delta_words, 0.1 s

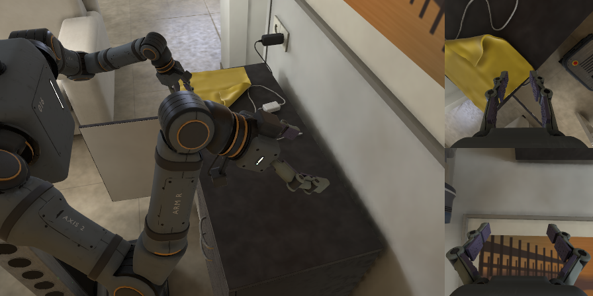R 138 406 357, 83 53 18, -22 1 98, 106. L -138 714 917, 33 94 10, -56 28 -78, 44. Camera 1671, -1 73 69, 100 1 0

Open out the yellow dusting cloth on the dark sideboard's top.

L right 23 away 30 tipaway 8 cw 16 tipleft 2
